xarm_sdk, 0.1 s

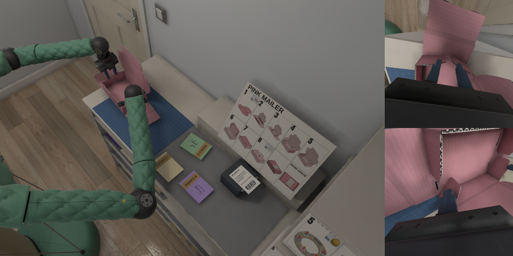R 837 10 54, 34 46 -82, -12 89 45, 0. L 820 234 69, 6 -1 -100, 100 -4 6, 36. Base. Camera 364 -914 1253, 38 41 -83, 74 -68 0
right.set_servo_cartesian([836.7, 9.7, 53.8, 151.3, 20.9, 176.6])
right.set_gripper_position(0)
left.set_servo_cartesian([819.9, 234.1, 68.9, 176.7, 0.3, 87.6])
left.set_gripper_position(276)
base.move(0.0, 0.0, 0.0)

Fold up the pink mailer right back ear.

right.set_servo_cartesian([850.2, 32.9, 52.2, 154.8, 25.4, 177.5])
right.set_gripper_position(3)
left.set_servo_cartesian([819.9, 234.4, 62.7, 176.7, 0.1, 87.7])
left.set_gripper_position(282)
base.move(-0.1, -0.1, 0.0)
